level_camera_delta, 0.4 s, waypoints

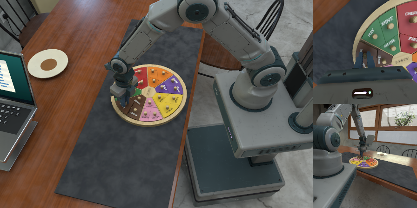R -139 880 616, -8 99 -8, 62 11 78, 11. Base. Camera 1661, -1 82 57, 100 1 0

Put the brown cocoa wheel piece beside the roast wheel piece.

R502509502509500492490 B500500500
